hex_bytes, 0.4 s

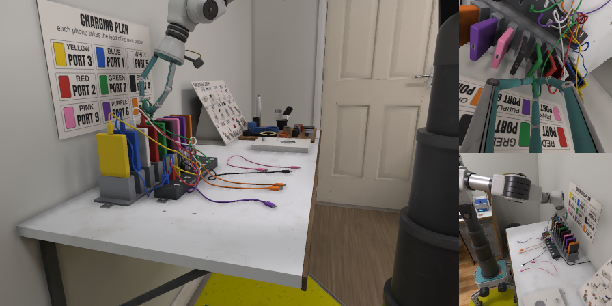R -222 87 838, -38 92 -12, -25 -23 -94, 0, tips 0 -11 196, 3 2 200, -3 2 200. Base. Camera 286, 0 25 97, 100 2 0

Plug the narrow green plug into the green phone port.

8127EF8287E283A847960800800800800800800800800800800800800
